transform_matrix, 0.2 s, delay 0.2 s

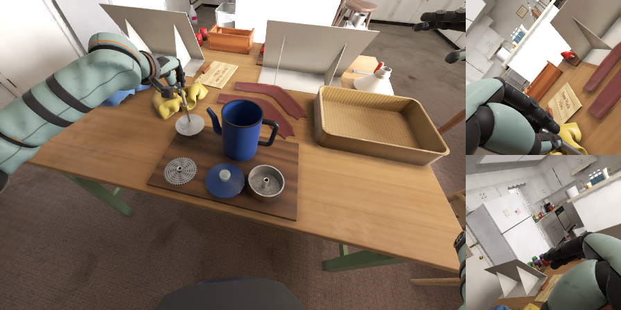R 452 -326 1174, 27 94 -19, 96 -26 11, 81, tips 13 -10 103, 18 89 104, 3 90 105. L 661 96 983, 35 -11 -93, -85 38 -36, 0, tips 13 -34 105, 18 -45 105, 4 -47 105. Camera 196 -8 1269, 59 -7 -80, -9 -100 2
right matrix: -0.053 0.960 0.274 0.452 0.211 -0.257 0.943 -0.326 0.976 0.108 -0.189 1.174; gripper: 0.081; thumb: 0.013 -0.010 0.103; index: 0.018 0.089 0.104; middle: 0.003 0.090 0.105
left matrix: -0.397 -0.850 0.346 0.661 -0.917 0.383 -0.111 0.096 -0.038 -0.361 -0.932 0.983; gripper: 0.000; thumb: 0.013 -0.034 0.105; index: 0.018 -0.045 0.105; middle: 0.004 -0.047 0.105

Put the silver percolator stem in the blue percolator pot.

right matrix: -0.055 0.960 0.275 0.452 0.212 -0.258 0.943 -0.326 0.976 0.110 -0.189 1.174
left matrix: -0.468 -0.821 0.328 0.669 -0.883 0.450 -0.135 0.091 -0.036 -0.353 -0.935 1.067; thumb: 0.013 -0.038 0.103; index: 0.018 -0.043 0.105; middle: 0.004 -0.045 0.104
